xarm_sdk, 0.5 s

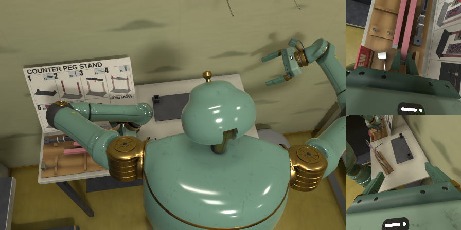R 543 -236 230, -5 82 -57, 100 5 0, 110. L 299 361 51, -11 56 -82, 98 19 0, 16. Base. Camera -277 90 1232, 51 3 -86, 6 -100 0
right.set_servo_cartesian([543.4, -236.5, 229.8, -179.8, -55.0, 93.0])
right.set_gripper_position(850)
left.set_servo_cartesian([299.0, 361.0, 50.6, 179.9, -34.6, 100.9])
left.set_gripper_position(122)
base.move(0.0, 0.0, 0.0)

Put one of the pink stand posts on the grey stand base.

right.set_servo_cartesian([543.4, -236.6, 229.8, -179.8, -55.0, 93.0])
left.set_servo_cartesian([299.8, 358.7, 90.3, 179.9, -34.9, 100.9])
left.set_gripper_position(0)
base.move(-0.1, 0.1, 0.0)
